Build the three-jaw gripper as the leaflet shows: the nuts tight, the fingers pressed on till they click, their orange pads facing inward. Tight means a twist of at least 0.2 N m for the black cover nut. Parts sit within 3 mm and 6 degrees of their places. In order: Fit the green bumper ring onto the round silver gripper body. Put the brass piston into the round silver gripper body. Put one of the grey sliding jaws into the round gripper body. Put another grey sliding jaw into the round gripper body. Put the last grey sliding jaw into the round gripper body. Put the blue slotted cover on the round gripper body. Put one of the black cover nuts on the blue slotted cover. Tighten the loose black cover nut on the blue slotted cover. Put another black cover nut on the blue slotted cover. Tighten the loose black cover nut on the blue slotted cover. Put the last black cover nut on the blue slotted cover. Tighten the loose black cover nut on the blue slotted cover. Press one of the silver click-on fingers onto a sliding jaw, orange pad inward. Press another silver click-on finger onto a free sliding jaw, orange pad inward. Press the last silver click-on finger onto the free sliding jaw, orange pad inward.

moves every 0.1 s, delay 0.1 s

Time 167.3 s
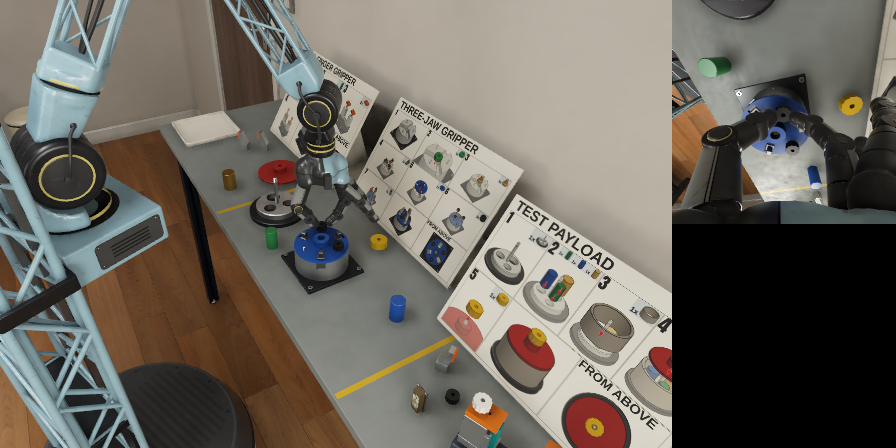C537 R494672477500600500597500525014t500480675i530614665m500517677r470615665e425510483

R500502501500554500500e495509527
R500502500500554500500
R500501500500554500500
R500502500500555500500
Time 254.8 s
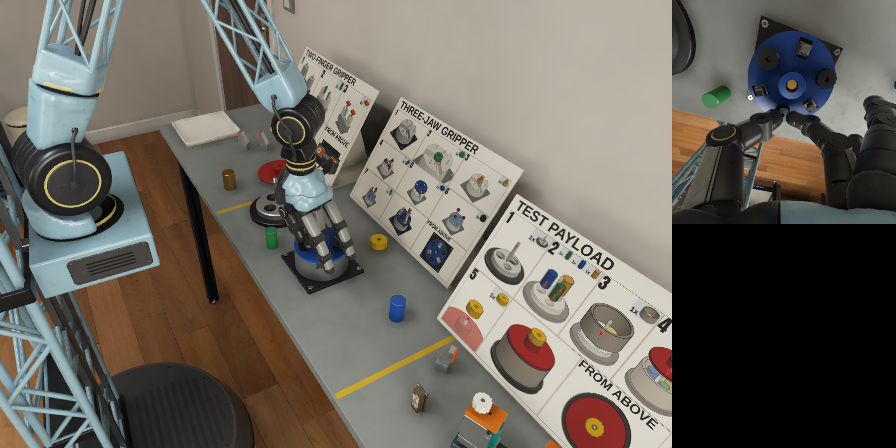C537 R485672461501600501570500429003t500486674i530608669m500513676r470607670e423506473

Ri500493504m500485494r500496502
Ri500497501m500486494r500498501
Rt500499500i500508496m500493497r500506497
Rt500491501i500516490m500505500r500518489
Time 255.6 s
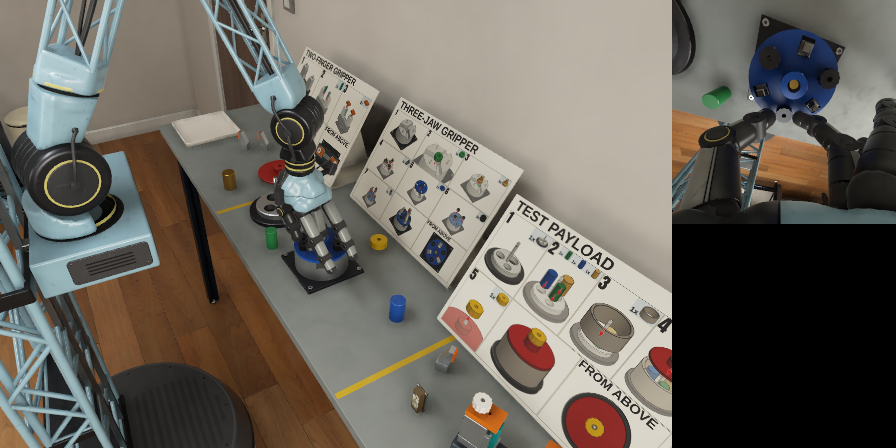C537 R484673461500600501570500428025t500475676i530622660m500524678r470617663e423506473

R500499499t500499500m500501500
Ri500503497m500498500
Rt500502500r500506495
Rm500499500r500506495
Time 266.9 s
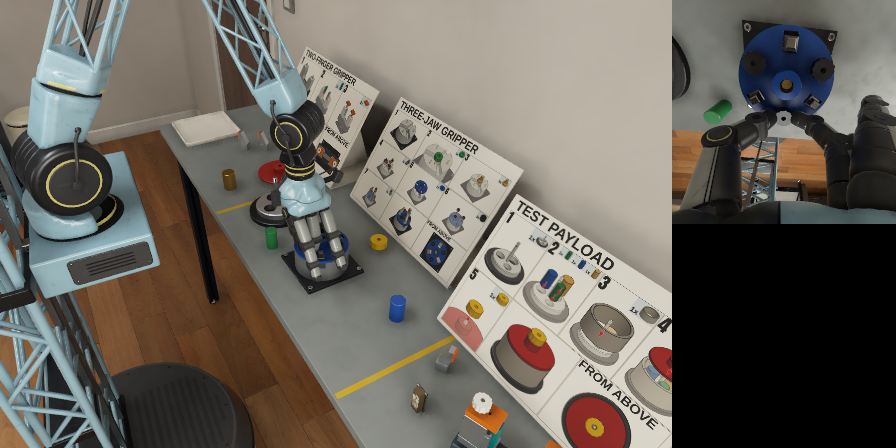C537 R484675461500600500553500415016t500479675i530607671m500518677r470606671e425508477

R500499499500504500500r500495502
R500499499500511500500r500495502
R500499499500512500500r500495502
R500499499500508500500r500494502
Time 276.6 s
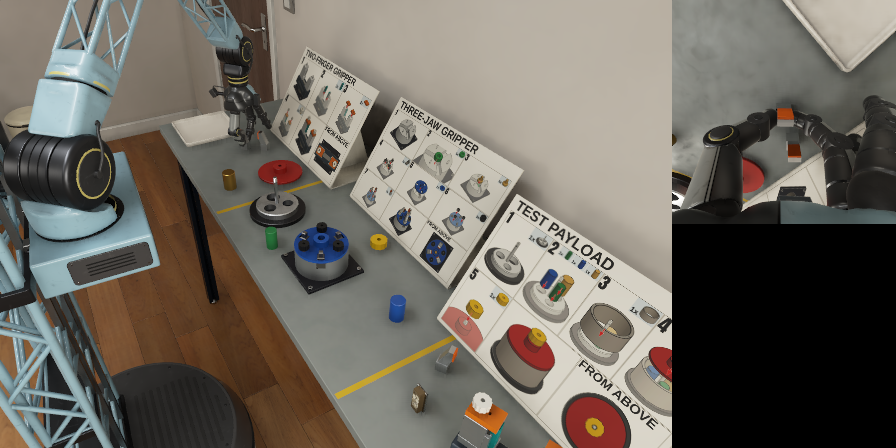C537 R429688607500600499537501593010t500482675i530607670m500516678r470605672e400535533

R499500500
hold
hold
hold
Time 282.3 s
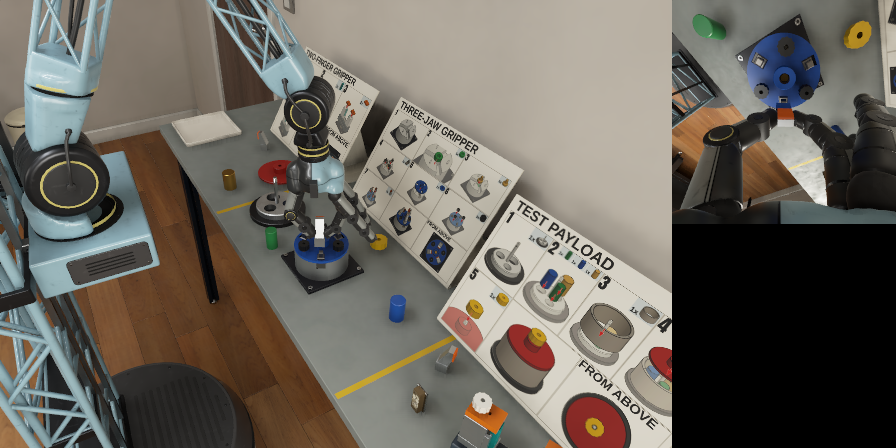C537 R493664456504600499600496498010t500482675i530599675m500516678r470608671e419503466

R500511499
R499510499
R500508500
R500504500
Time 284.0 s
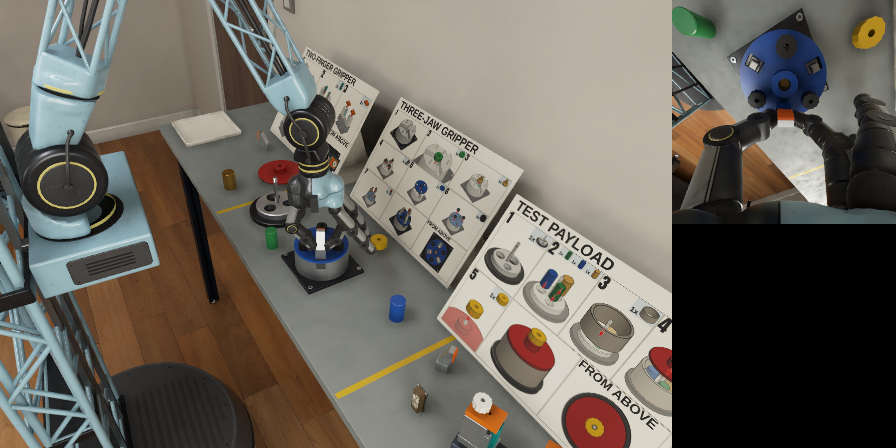C537 R494671456505600499600495498010t500482675i530599675m500516678r470608671e427506468

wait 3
R500499501t500521491m500465481
Rt500507497m500487495
Rt500499500m500500501
Rm500501500
hold
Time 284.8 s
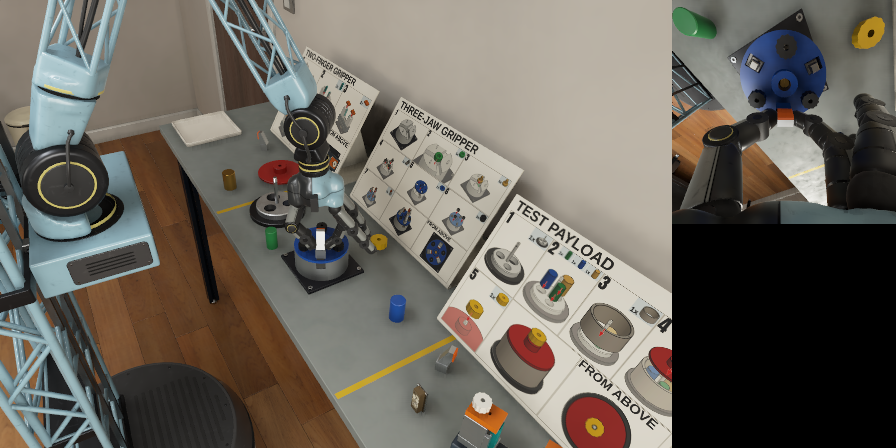C537 R494671456505600499600495498013t500480675i530599675m500517678r470608671e426506468

Rt500500499m500500499
R500500500t500497499m500502499
Rt500493500i500508495m500507499r500506496
Rt500492501i500514491m500507500r500507495
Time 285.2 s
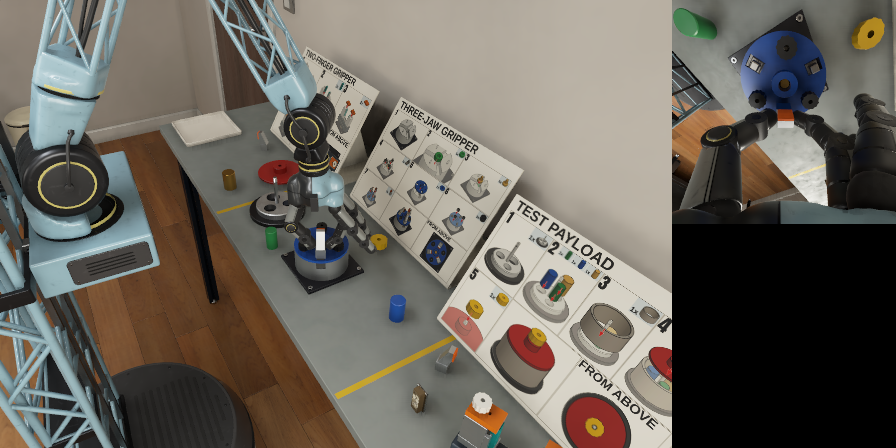C537 R494671456505600499600495498017t500479675i530599675m500519678r470608671e426506468

Rt500495501i500519487m500505500
Rt500499501i500516489r500506496
Ri500512491r500505496
Rr500506495
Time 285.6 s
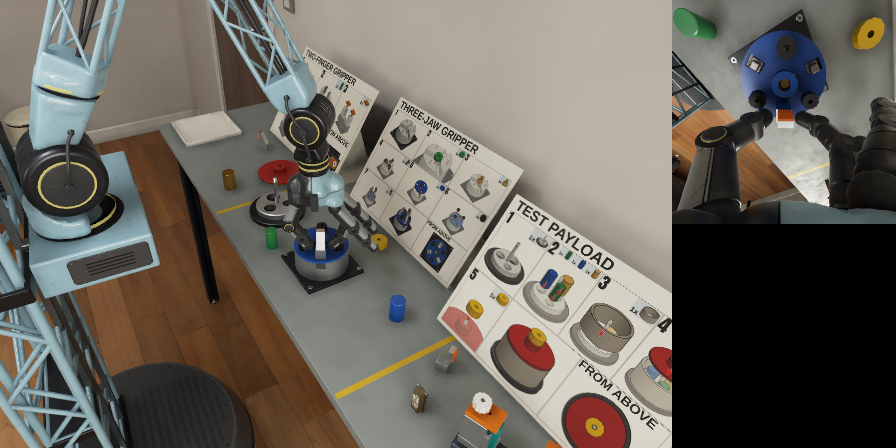C537 R494671456505600499600495498029t500472675i530618663m500525678r470614666e426506468

Ri500503497r500509493
hold
R500498500i500502498r500505496
R500489500i500504496
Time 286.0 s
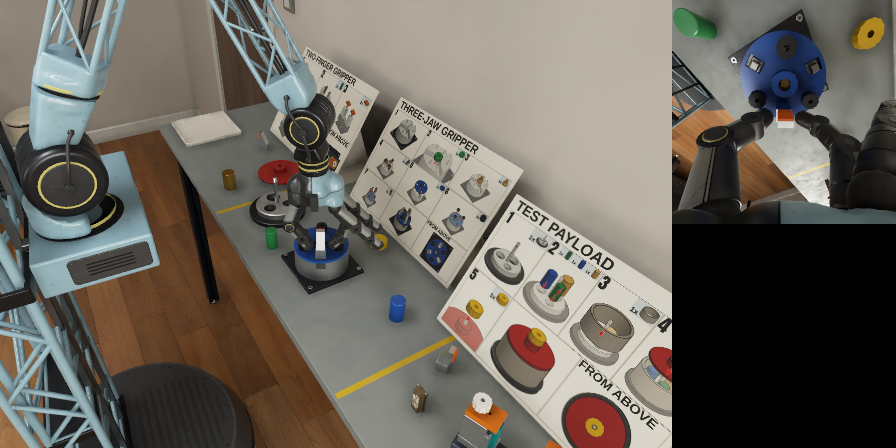C537 R494671456505600499600495498029t500473676i530622660m500526678r470623659e426506468

R500478500t500498500
R499470502501499499500
R498468506502496498500
R495473514501487498500i500503497
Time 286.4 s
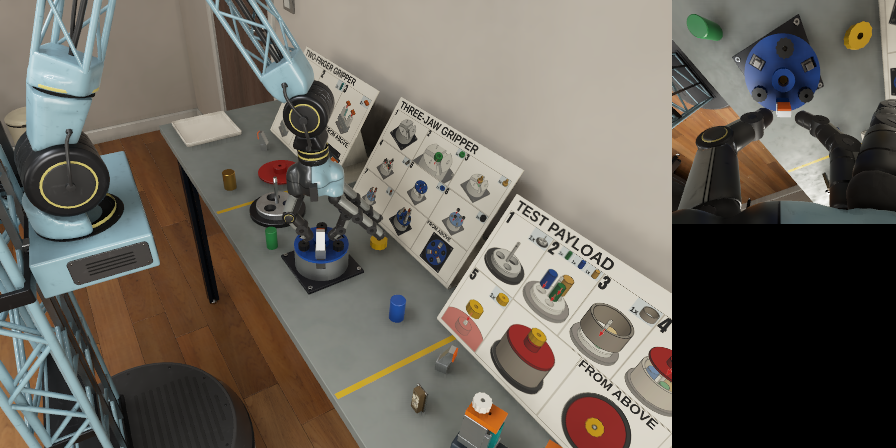C537 R494663457506600499600494499030t500472676i530622659m500526678r470625657e419503465

R493481522500478499500
R491488528498472500500
R491492529497470500500i500503497
R491494529497470500500
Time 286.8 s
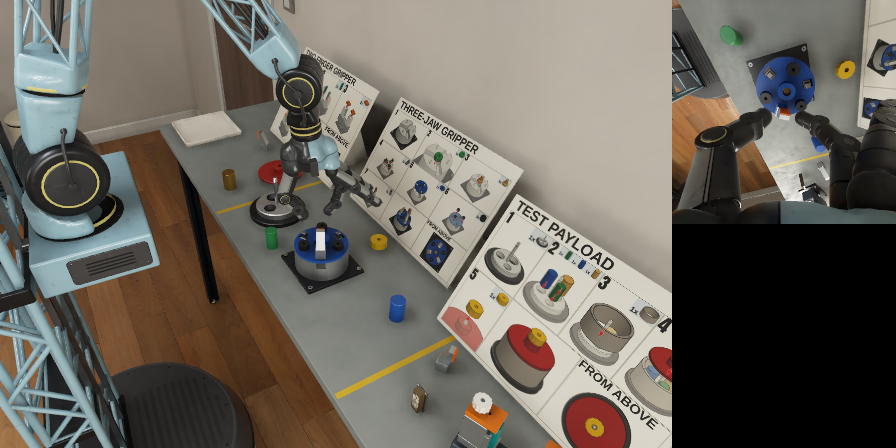C537 R491655463508600502598492520031t500471676i530621660m500526678r470625657e409499460

R491496529497470500500
R491497530497470501500
R490497530497470501500i500503497
R490498531497471501500
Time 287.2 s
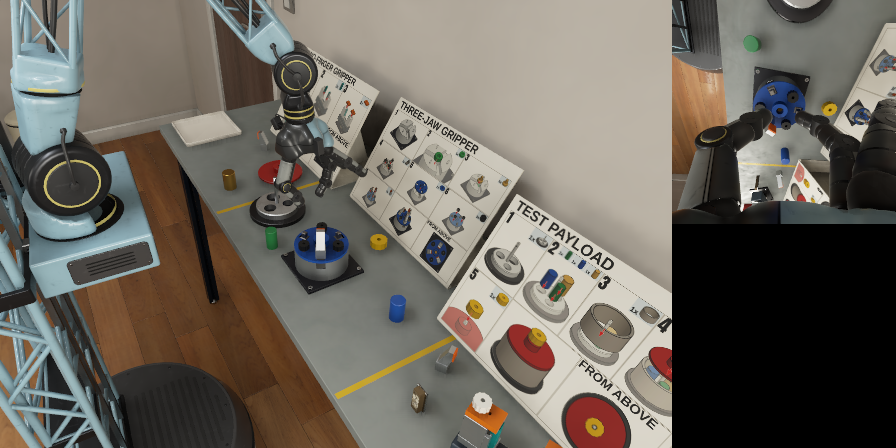C537 R487653477508600500576494564031t500471676i530621661m500526678r470625657e406498460

R490499531496471501500
R490500531496471501500i500503497e496501510
R490500532496470500500e496501511
R490499531496471500500i500503497
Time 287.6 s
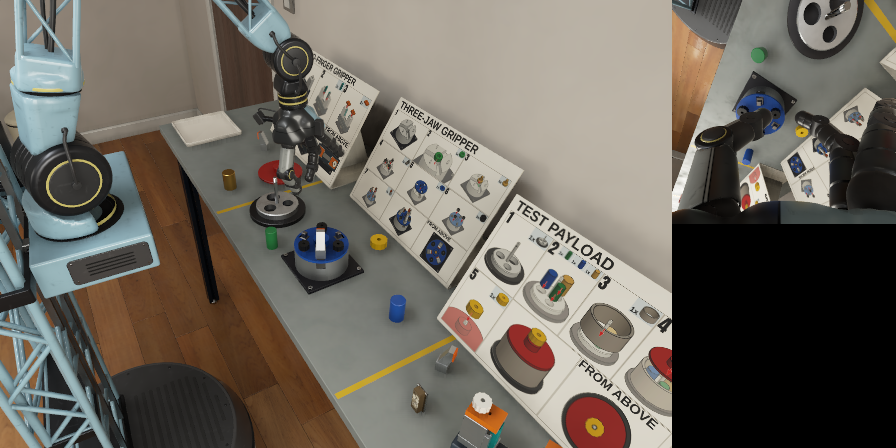C537 R483652490507600497543500590031t500471676i530619662m500526678r470625657e404498463

R490500532496471501500i500506494
R490501531496471501500
R489502532495470501500
R489501532495471500500
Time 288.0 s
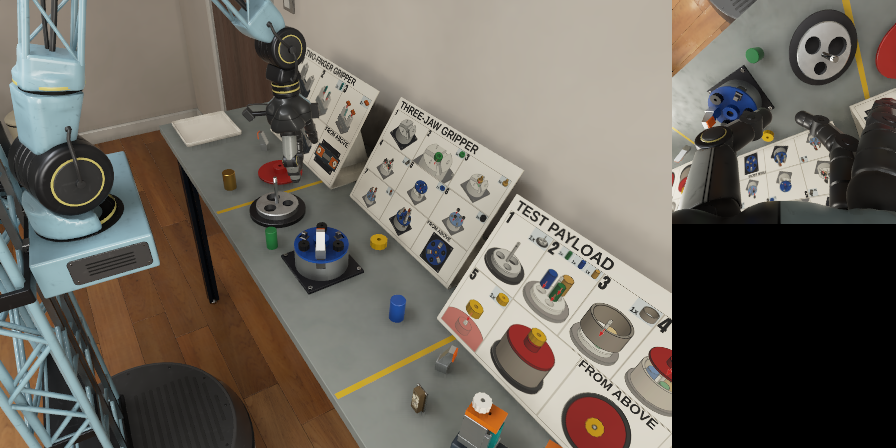C537 R478652503508599494501506600031t500471676i530618662m500526678r470625657e404499467

R489502533495471500500
R489502532496471501500
R489502533495471501500
R490502533495471500500
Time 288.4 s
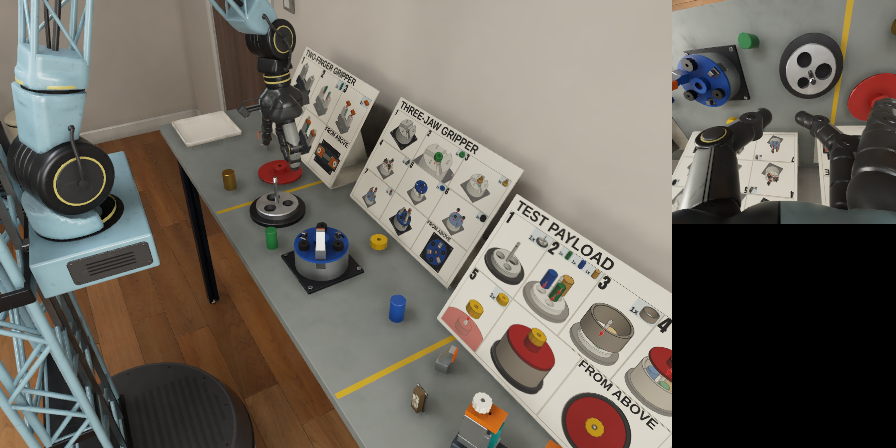C537 R474653514511599491465513593031t500471676i530619662m500526678r470625657e404500472

R488503534495471500500
R488503534495471501500
R489504534494471501500
R489505534494471500500
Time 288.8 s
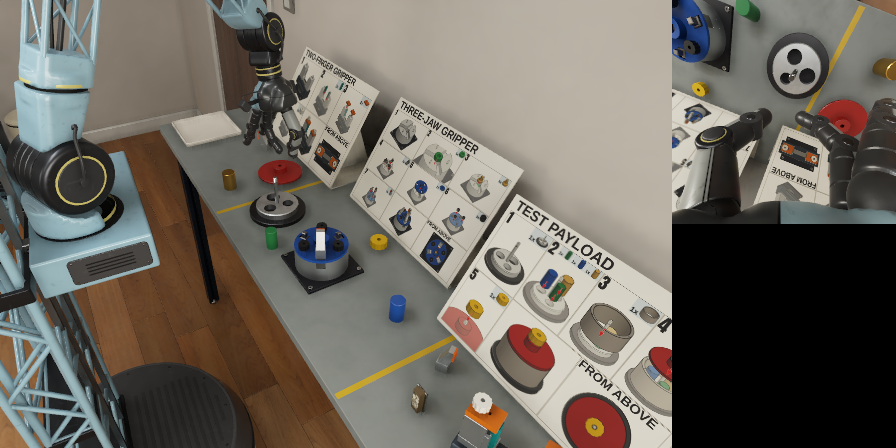C537 R469654530515598488426519565031t500471676i530619662m500526678r470625657e405502479

R488504535495471500500
R488504535495471500500
R489505535494471500500
R488506536493471500500e501509521
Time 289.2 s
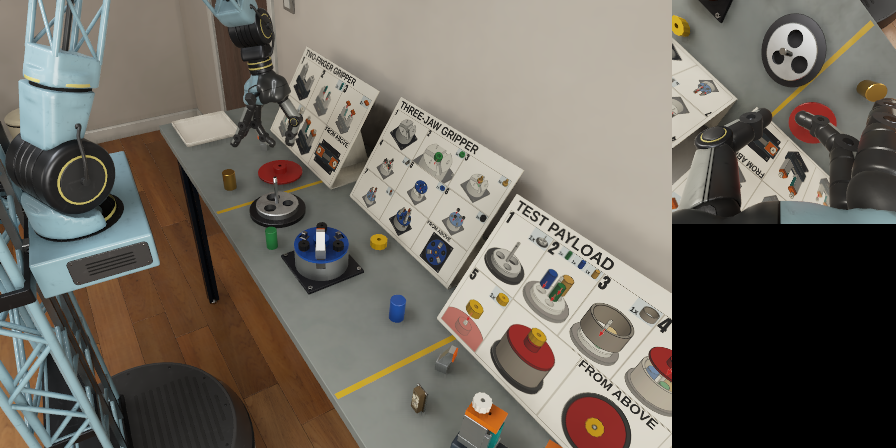C537 R464655544520597487406523527031t500471676i530619662m500526678r470625657e407505486

R487505536494471500500e500509521
R487506536494471500500
R488507536493471500500
R488507537493471499500
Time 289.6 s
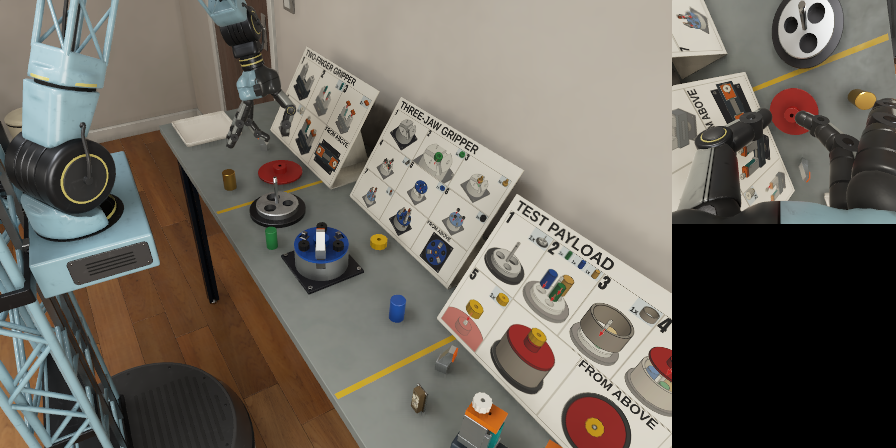C537 R460657557525596487403523489031t500471676i530619662m500526678r470625657e408509495

R487508537493471499500
R486508537493471499500
R487509538493471499500
R487510538492471499500
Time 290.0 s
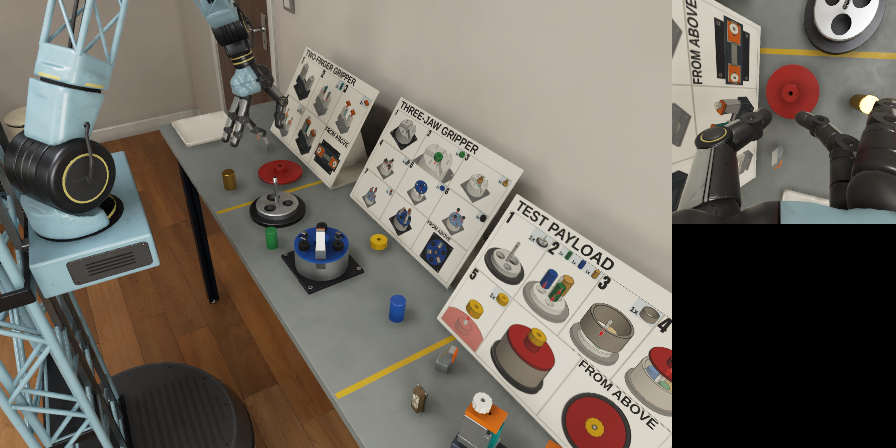C537 R454661574531594488420520444031t500471676i530619662m500526678r470625657e409514504

R487511537492472499500
R487512537492472498500
R487514537492472498500
R487517537492473498500
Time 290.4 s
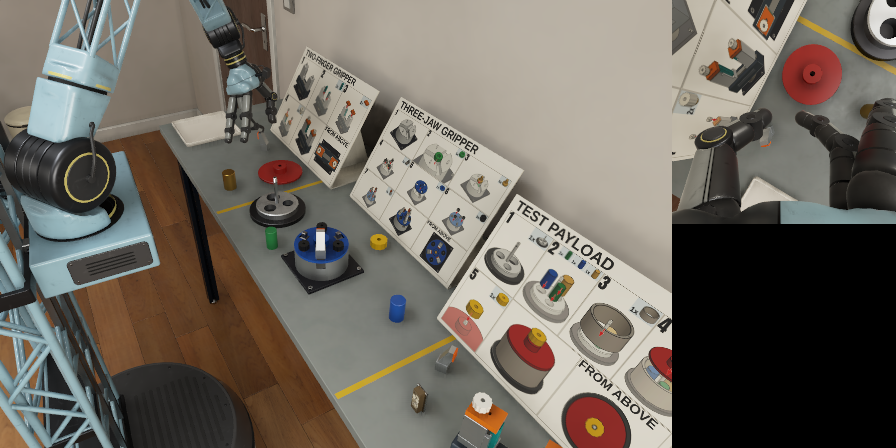C537 R449666590537592490450511414031t500471676i530619662m500526678r470625657e411521514

R489520535492475499500
R491521526494483499500
R494519516497492500500
R496511507
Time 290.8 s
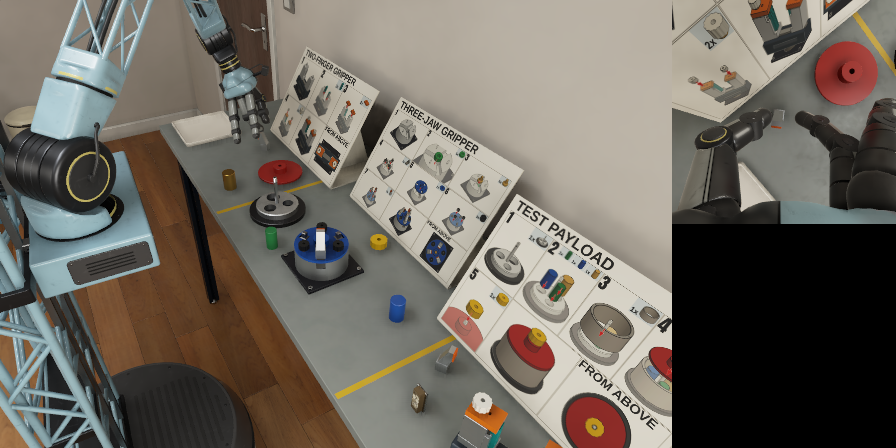C537 R445672603541591493479501402031t500471676i530619662m500526678r470625657e412531525

R499503502501499500500e496502503
hold
hold
R501500500
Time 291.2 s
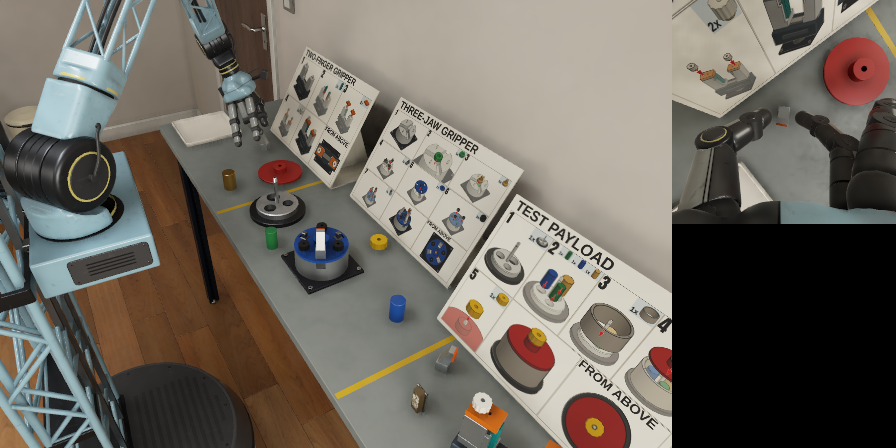C537 R443676606542591493484500401031t500471676i530619662m500526678r470625657e411533527

hold
hold
R501508499
R502517499
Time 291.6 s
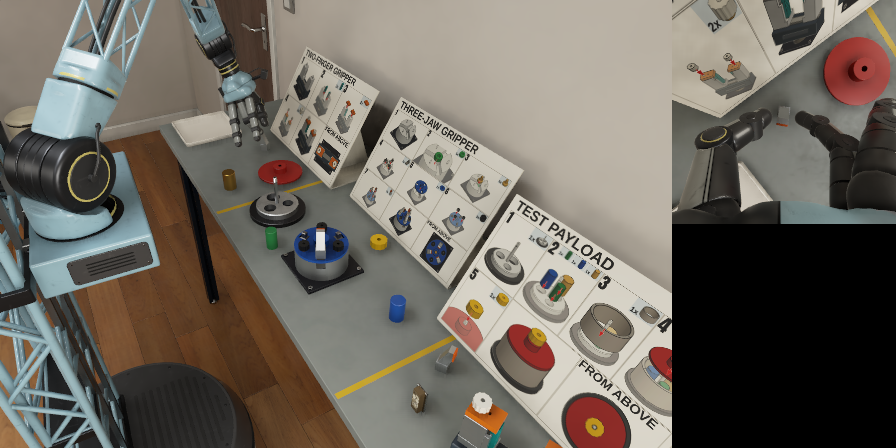C537 R443676606542591493484500401031t500471676i530619662m500526678r470625657e411533527

R502524499
R501523500
R501517499
R500512499500500500500
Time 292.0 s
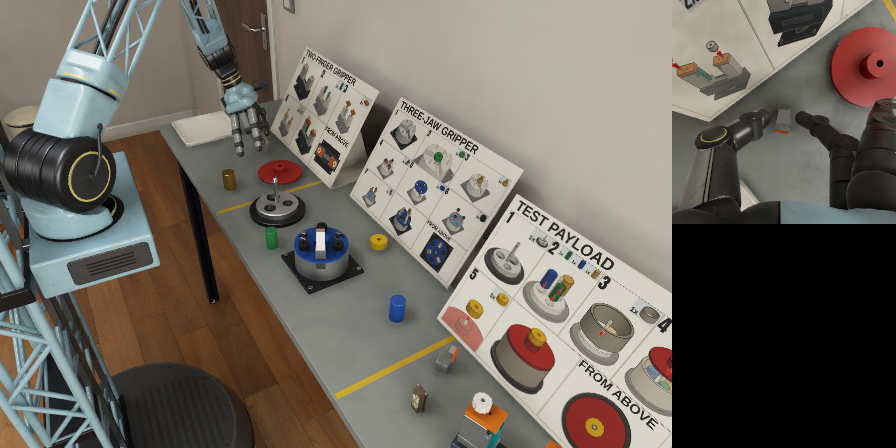C537 R444685606542591493484500401031t500471676i530619662m500526678r470625657e412537531

R500506499
R500502500
hold
Rt500502500m500499500
Rt500505500m500496500
hold
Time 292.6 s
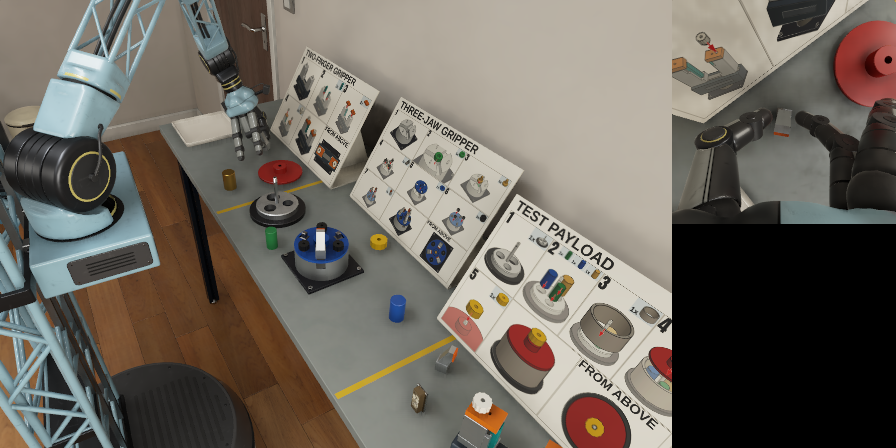C537 R444688606542591493484500401030t500472676i530619662m500525678r470625657e412539533

Rt500505500m500496500
Rt500505500m500496500
Rt500505500m500496500
Rt500505500m500496500
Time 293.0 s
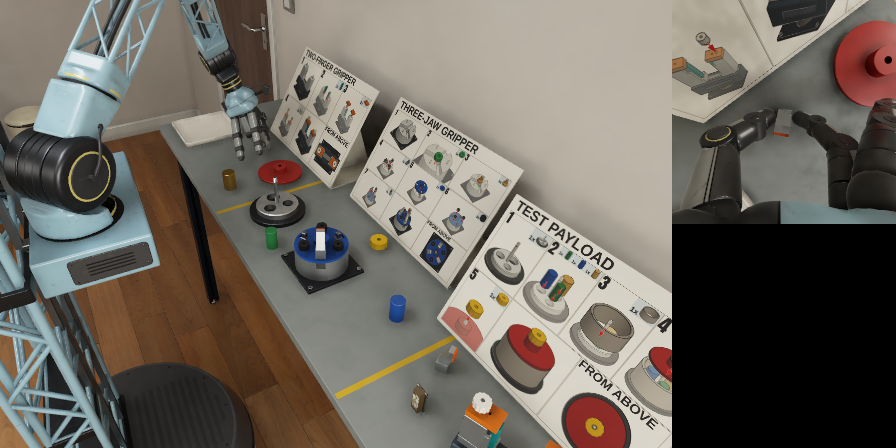C537 R444688606542591493484500401020t500477676i530619662m500521678r470625657e413539533

Rt500502500m500496500
Rt500505498i500505495m500492497r500499501
Rt500516493i500502498m500475489r500496504
Rt500527487i500498501m500461478r500493506
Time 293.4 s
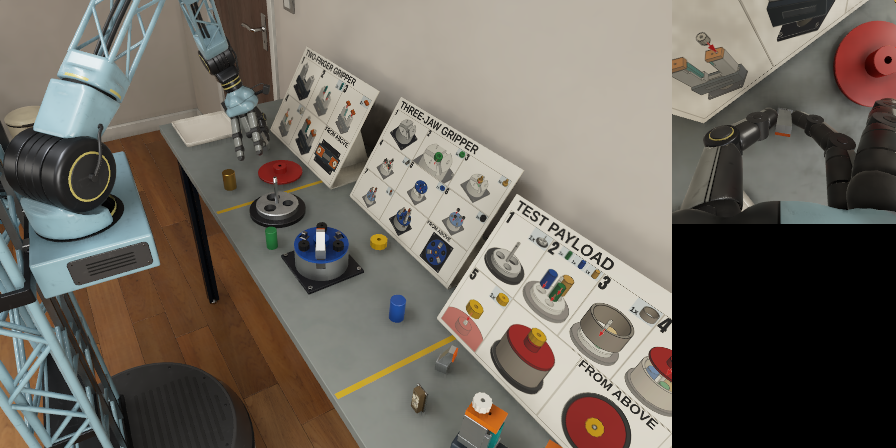C537 R444688606542591493484500401015t500480676i530619662m500518678r470625657e413539533

Rt500529485i500495504m500458475r500491507
Rt500529485i500495504m500458474r500491507
Ri500497502r500494504
Rt500528486i500498502r500497502
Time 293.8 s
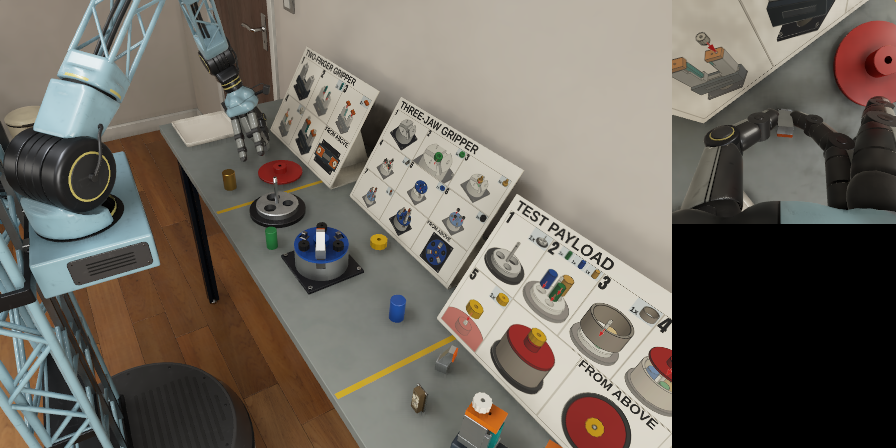C537 R444688606542591493484500401011t500483675i530612668m500517677r470612668e413539533

Ri500498501m500457474
hold
R500498500
R500490500
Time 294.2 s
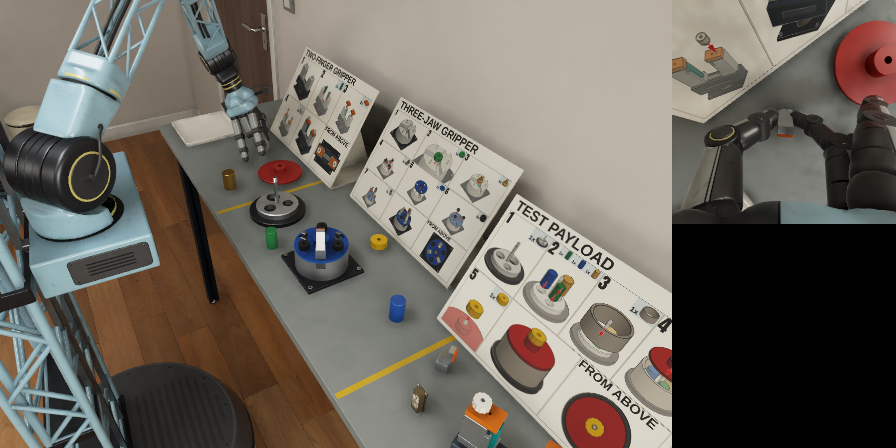C537 R444688606542591493484500401011t500483675i530606672m500517677r470606672e413539533

R501482500
R500478499
R500481499
R499488500
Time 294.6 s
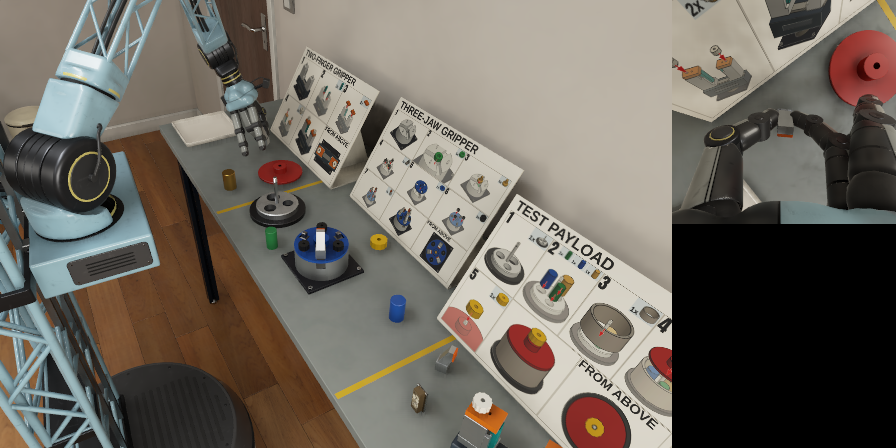C537 R444682605542591493484500401011t500483675i530604673m500517677r470605672e412536530

hold
hold
hold
hold
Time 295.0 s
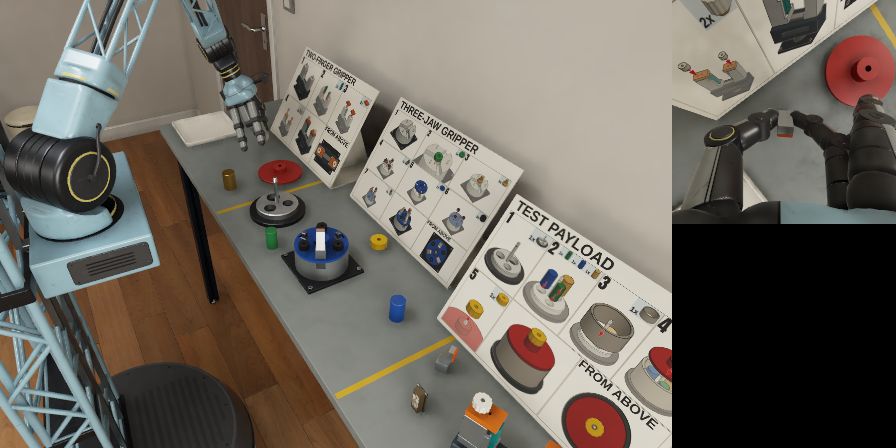C537 R444679606542591493484500401011t500483675i530604673m500517677r470605672e412534528

R503492495500505500500
R505484490500510500500
R507481485500519500500
R507485482499526500500
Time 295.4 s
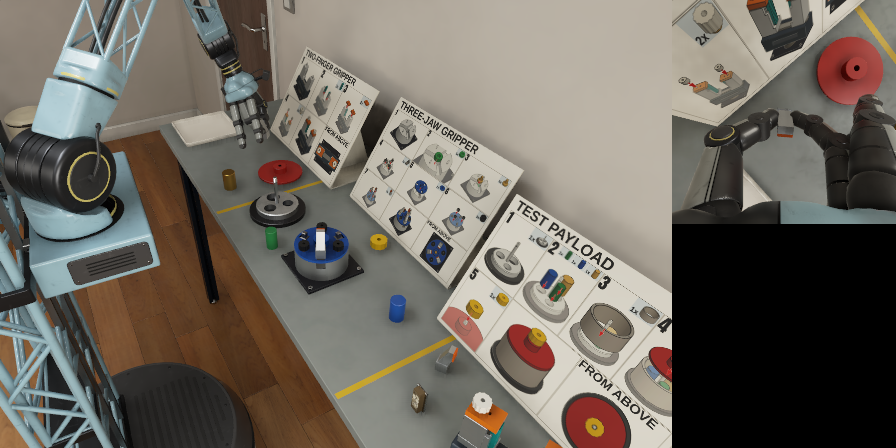C537 R445675603541591489474500403011t500483675i530604673m500517677r470605672e412533527

R509488481499530500500
R510490480499530500500
R511490478499530500500
R512491478499531500500
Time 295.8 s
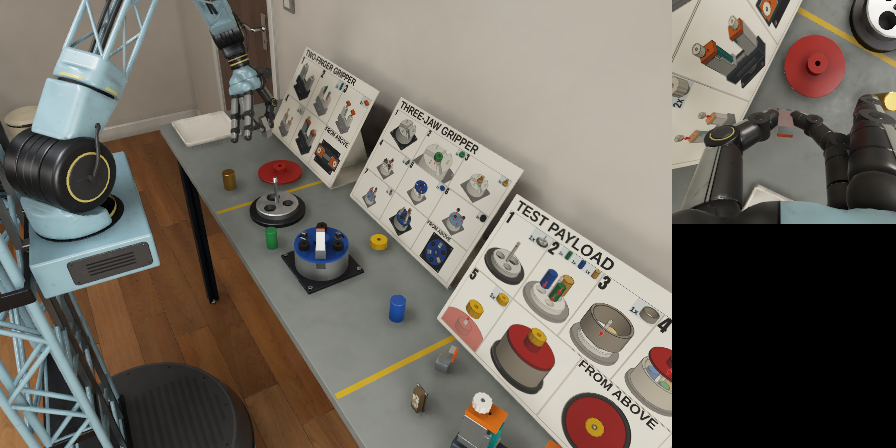C537 R449670594533591474437500422011t500483675i530603673m500517677r470605672e413532526

R511491478499531500500
R511492477499530500500
R512492476499530500500e507499496
R512493476499530500500
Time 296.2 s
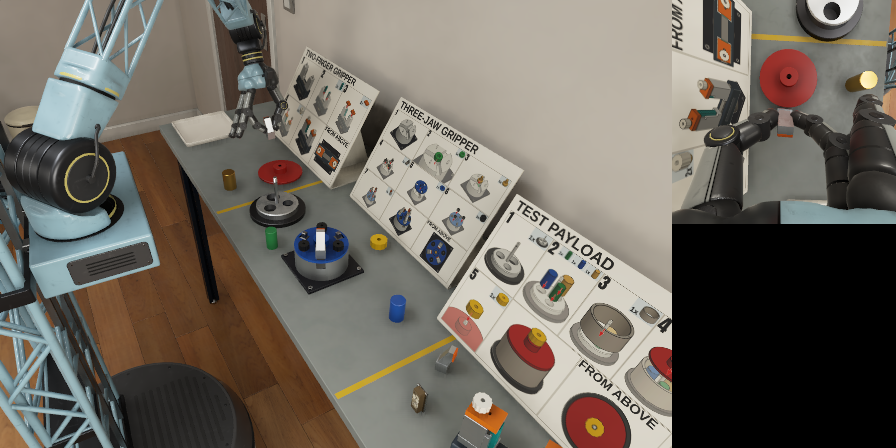C537 R453667585519590462410500456011t500483675i530603673m500517677r470605672e417532524

R513493475499530500500
R513494474499530500500
R513494474500530500500
R512494474500530500500
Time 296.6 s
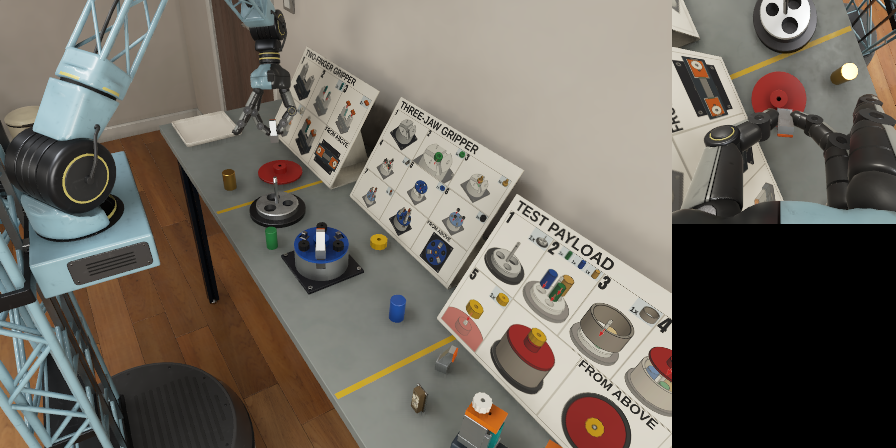C537 R457664575502590457400501497011t500483675i530603673m500517677r470605672e421531521

R512494474500530500500
R512494474499530500500
R512494474499530500500
R513495473500530500500
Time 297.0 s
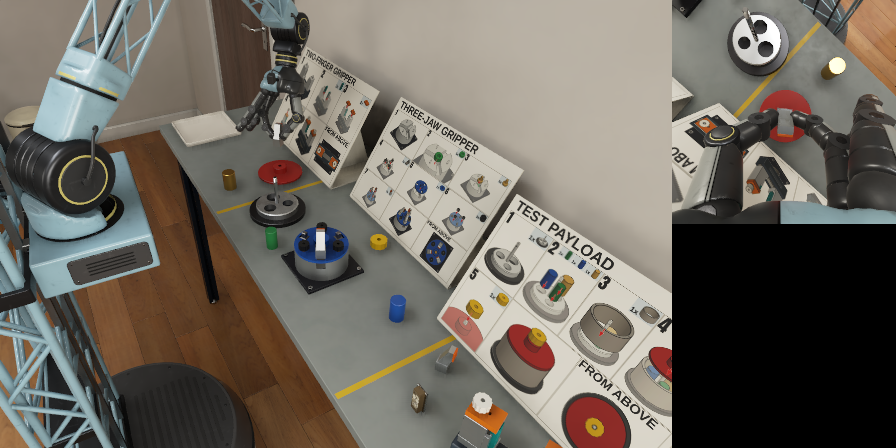C537 R462662564484590460408502540011t500483675i530603673m500517677r470605672e426528515

R513495472500530499500
R512494472500530500500e505490482
R511495473500530500500
R512496473500530500500
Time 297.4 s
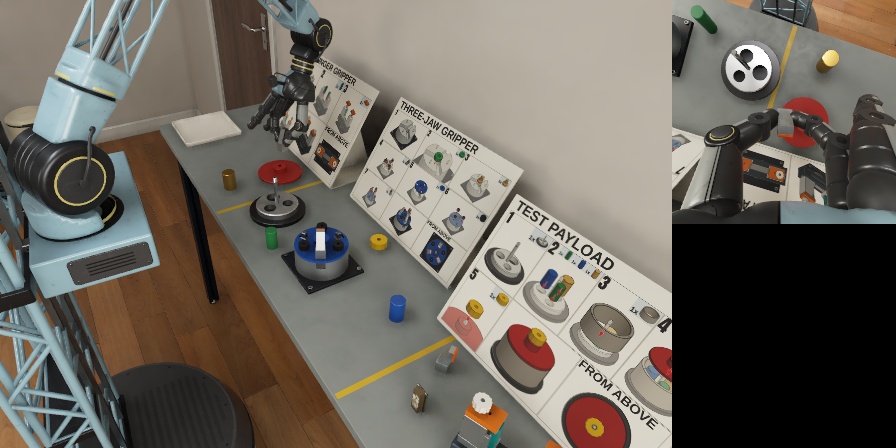C537 R467660553469590470434502575011t500483675i530603673m500517677r470605672e429524507

R512496472500530500500
R512496472500530499500
R511495472500530499500
R510496472500530499500
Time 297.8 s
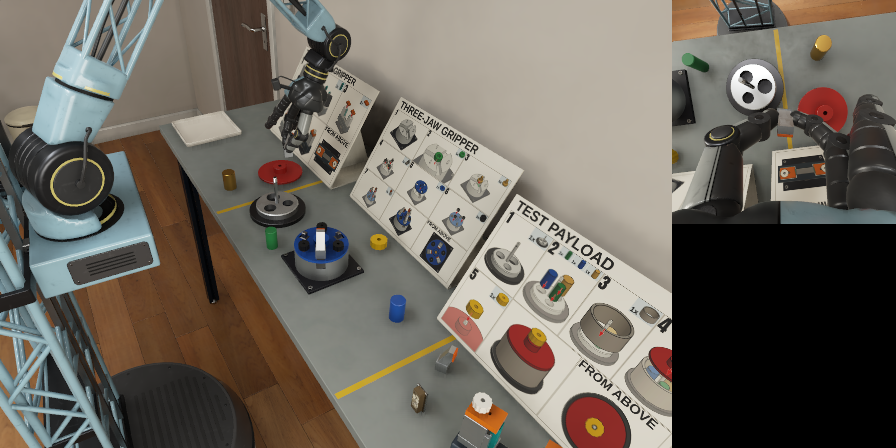C537 R471658543461591486471503596011t500483675i530603673m500517677r470605672e431520498

R511496472500529500500
R511497471500529499500
R511496471501530499500
R510496471501530499500
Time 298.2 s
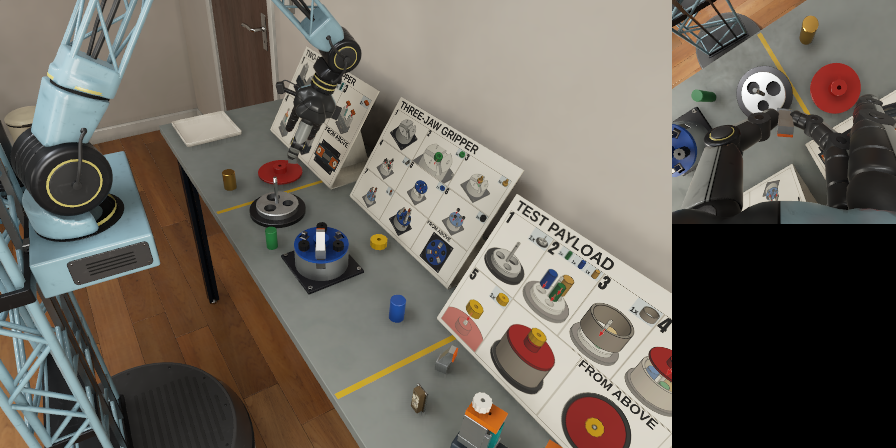C537 R476657532460592503514503599011t500483675i530603673m500517677r470605672e431515489

R510497472500530499500e492489481
R510498473500529499500e490490483
R509498473500529499500e490490482
R510497472500530499500e490489481
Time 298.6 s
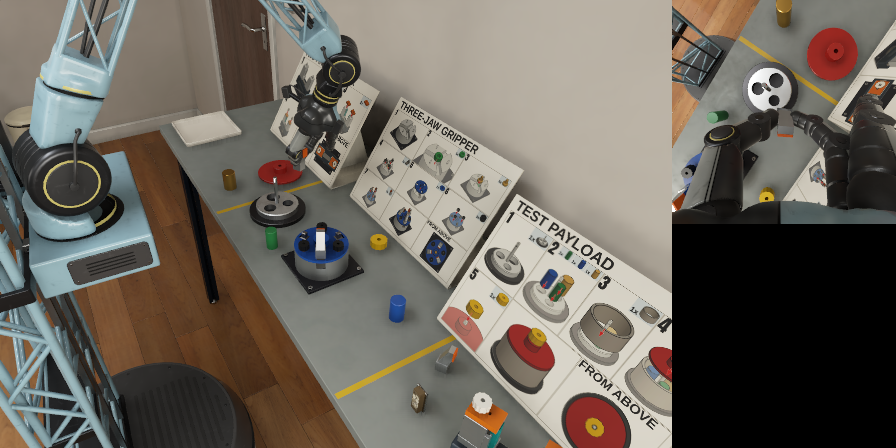C537 R480656522465592518550502587011t500483675i530603673m500517677r470605672e428510480

R510498472500530499500e489489481
R509498473501530499500e488490482
R509499473500530499500
R509498472500529498500
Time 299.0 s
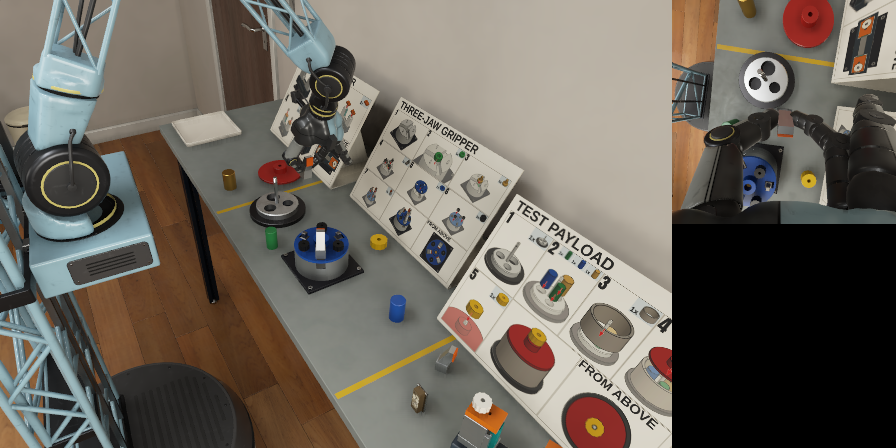C537 R485655510479592533585500553011t500483675i530603673m500517677r470605672e424506472

R509499473500529498500
R508499474500530498500
R508500474500530499500
R508500475500530499500
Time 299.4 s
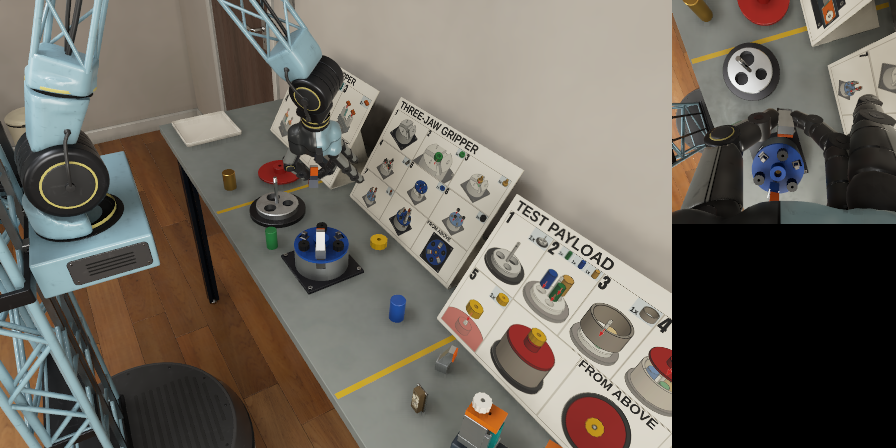C537 R489655499496592539599498513011t500483675i530603673m500517677r470606672e418503466

R509500475500529498500
R509501475500529498500t500527487i500504497m500456473r500502498
R508502475500530498500
R508502475500530498500
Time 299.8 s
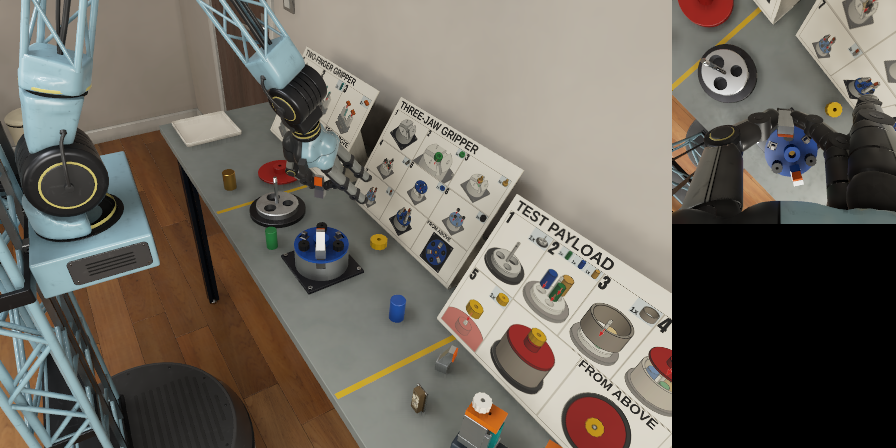C537 R493655488514592537596497471011t500483675i530603674m500517677r470604673e413500461

R508503476500530498500
R508504477500530498500
R508507478500530499500
R508509478500528499500
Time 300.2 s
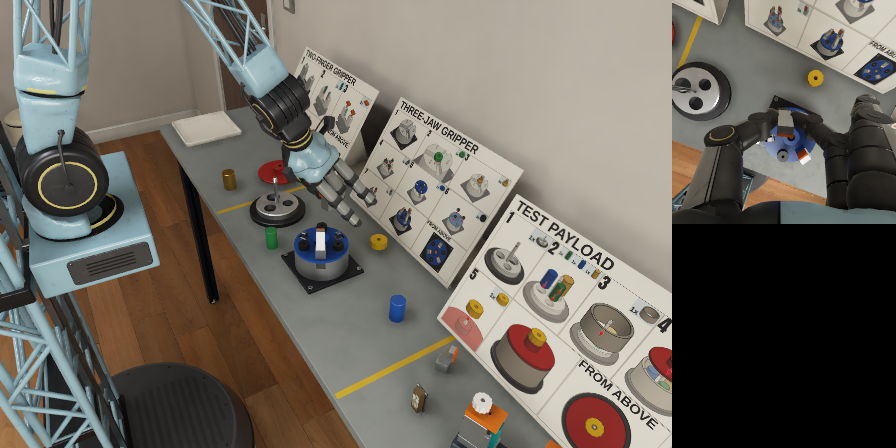C537 R497657478531591528574496433011t500483675i530601674m500517677r470602674e410499458

R507513481499520499500
R506514485499512499500
R503510492
hold
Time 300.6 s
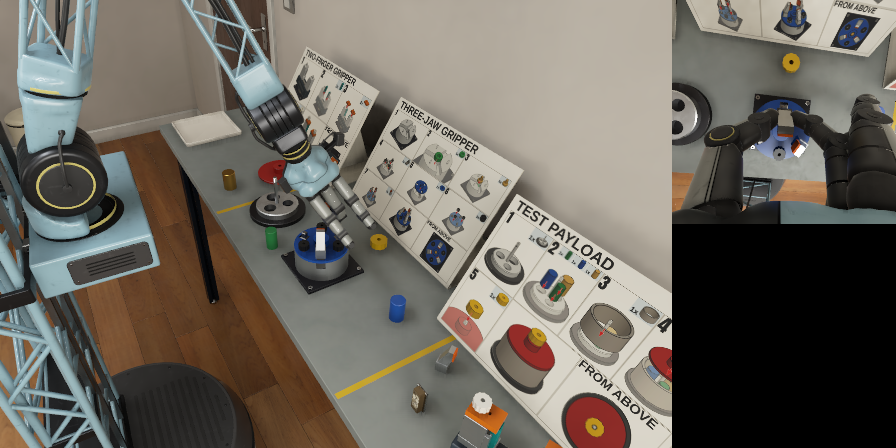C537 R500662471537591519554495416011t500483675i530601674m500517677r470602674e413500459

hold
hold
hold
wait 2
R503505502500501499500e507503507
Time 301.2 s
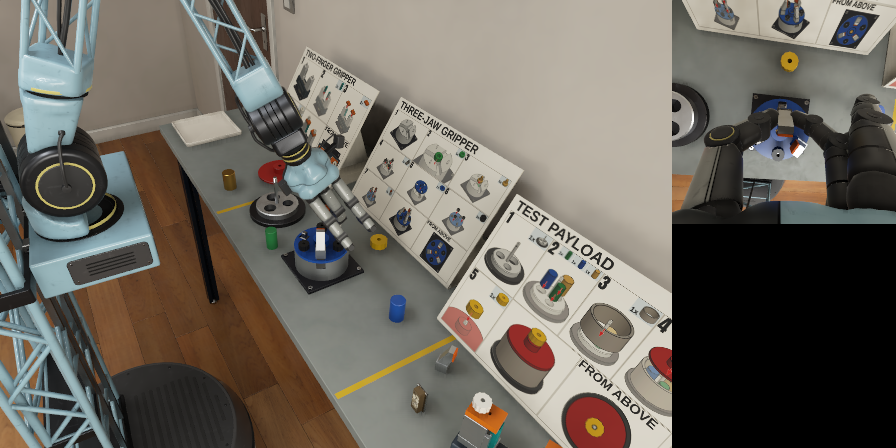C537 R500662471538591519554495416011t500483675i530601674m500517677r470602674e414500459

R506511504e513506511
R506513505
R504511504
R502509502
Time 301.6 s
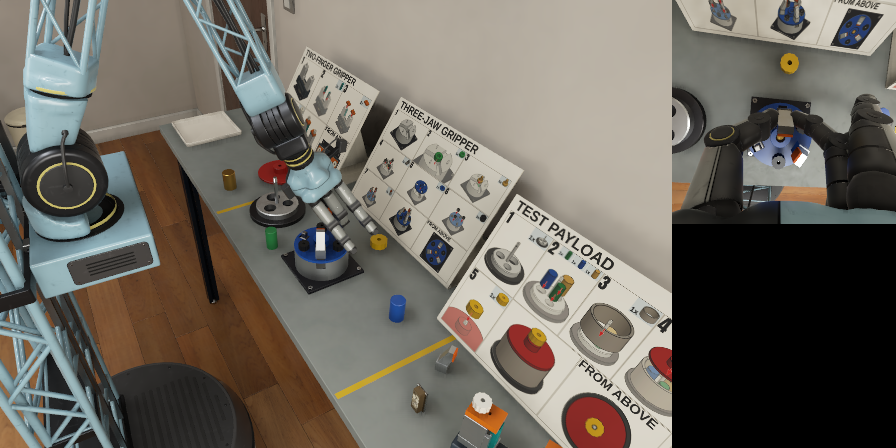C537 R502666472538590519554494416011t500483675i530601674m500517677r470602674e419502462

R501508500
R500505500
R500503499
hold
